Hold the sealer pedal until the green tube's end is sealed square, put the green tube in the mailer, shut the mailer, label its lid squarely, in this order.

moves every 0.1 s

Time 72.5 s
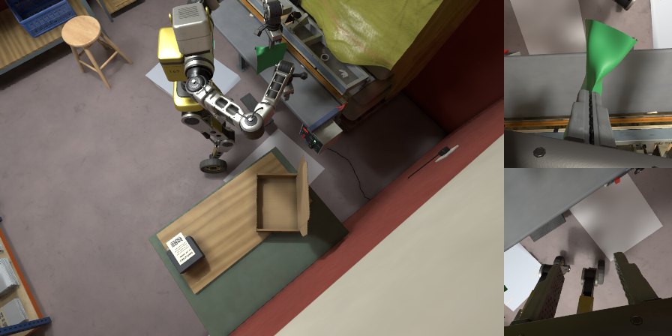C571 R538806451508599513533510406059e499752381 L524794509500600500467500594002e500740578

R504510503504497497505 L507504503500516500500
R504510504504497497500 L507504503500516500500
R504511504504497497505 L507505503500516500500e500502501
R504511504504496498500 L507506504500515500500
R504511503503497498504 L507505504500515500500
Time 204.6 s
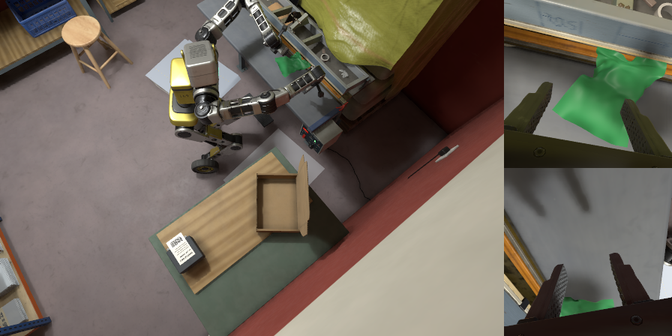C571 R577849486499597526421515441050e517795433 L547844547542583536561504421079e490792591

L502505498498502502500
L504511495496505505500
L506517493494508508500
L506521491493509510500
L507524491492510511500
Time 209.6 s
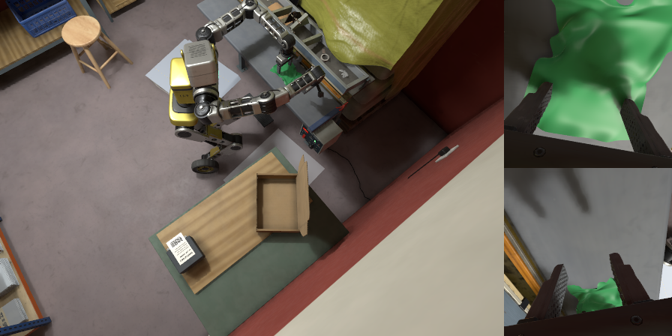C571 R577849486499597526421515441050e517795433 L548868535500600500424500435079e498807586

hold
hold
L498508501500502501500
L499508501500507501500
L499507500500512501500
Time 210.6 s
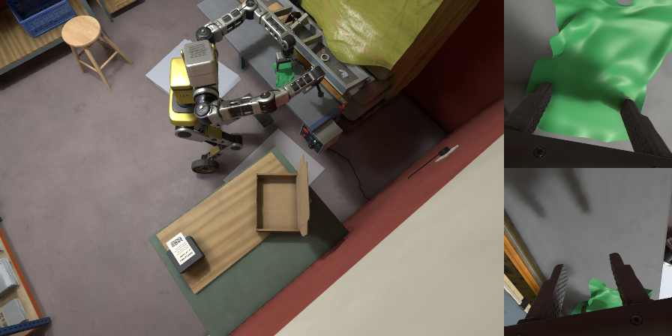C571 R577849486499597526421515441050e517795433 L548868534500600500401500485079e498807586

L500507500499532501500
L500508500500531501500
L500507499500531501500
L500507499500532501500
L499508499500532501500
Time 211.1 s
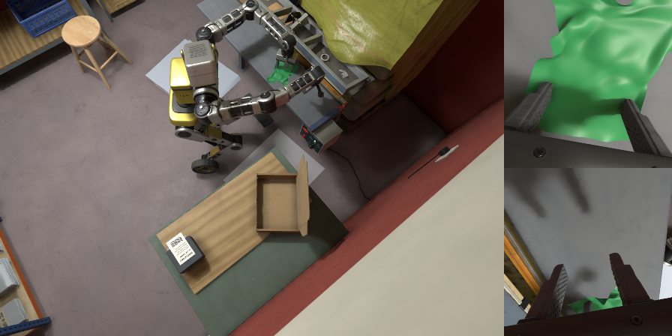C571 R577849486499597526421515441050e517795433 L549868534500600500409500541079e499808585

L499508499500530501500
L500507499500527501500
L500507499500523501500
L499508499500519501500
L499508499500515501500
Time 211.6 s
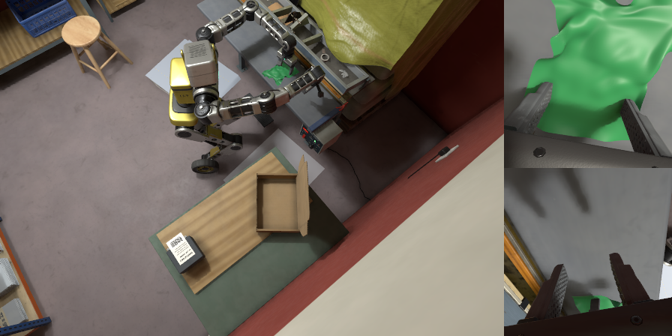C571 R577849486499597526421515441050e517795433 L549868533500600500433500574079e499809585

L500507499500512501500
hold
L499507500500503501500
hold
hold
L499507500500500501508
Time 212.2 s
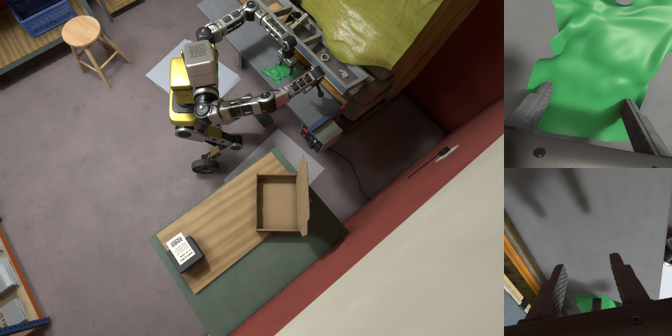C571 R577849486499597526421515441050e517795433 L549868533500600500439500579079e499809585

hold
hold
L499507500
L499507500500501501508
hold
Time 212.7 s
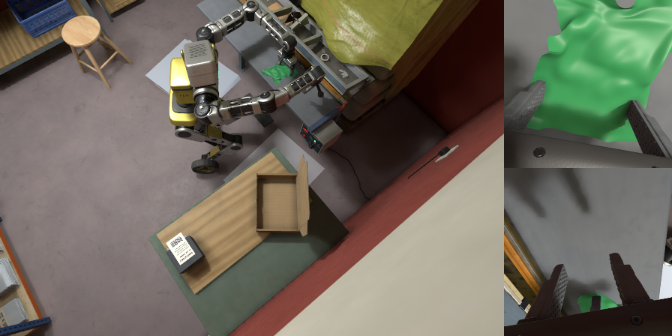C571 R577849486499597526421515441050e517795433 L549868533500600500439500579094e499809584

L499507500
hold
L499507500500500501508
hold
L499506500
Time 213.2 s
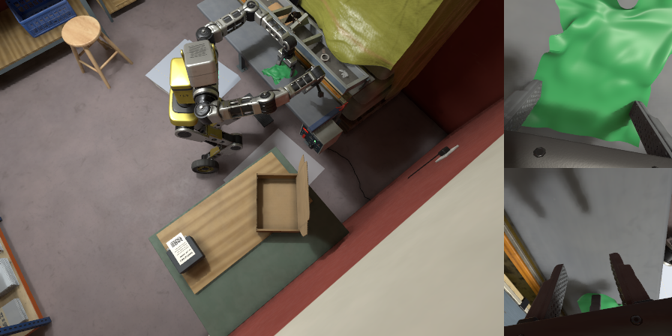C571 R577849486499597526421515441050e517795433 L549868533500600500439500579102e499809584

hold
L499507500500500501508
hold
hold
hold
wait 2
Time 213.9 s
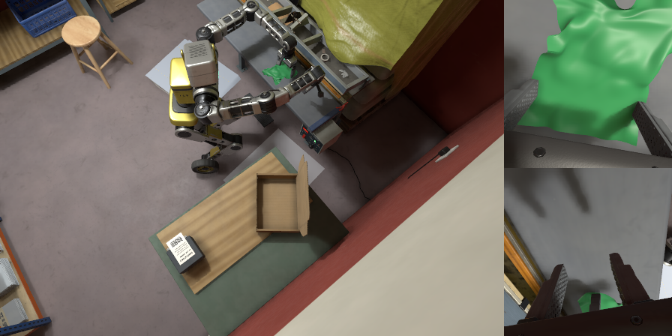C571 R577849486499597526421515441050e517795433 L549868533500600500439500579110e499809584

R500501500500503501500 L499503500
R500501501499507502500 L499499500
R499500501499510503500 L500492500
R497499502499513504500 L500486500500501500496
R497499503499516505500 L499487501500504499497
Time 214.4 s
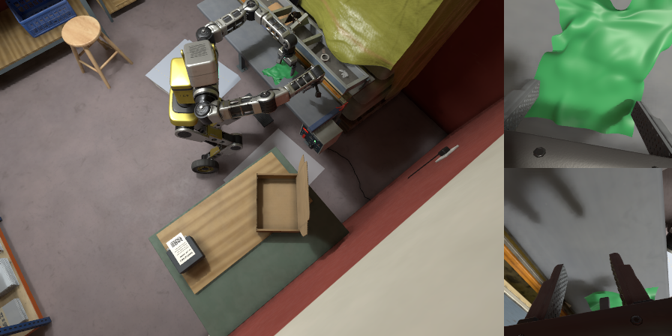C571 R576849487498597525411510455050e517795433 L549864533499600500440500580106e499808584

R497500504499517505500 L497493502499507499500
R497501503499517505500e498496505 L497496502499508499497
R497500503499517505500 L497497501500508499494
R497499503500518505500 L497497502500508498500
R497499503500518506500 L497498503499509498497
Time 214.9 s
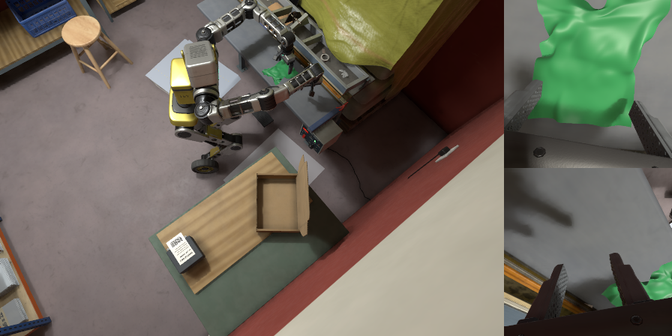C571 R574849488497597525401500487050e516793435 L548862534502600499453502588098e497807587

R497500502499518506500 L496499503499508498500
R496500504499517506500 L497499502500508499500
R496499503499517505500 L497498503500508499500
R497500503499518505500 L497498503499508498495
R498500503499518505500 L497498503499508498500
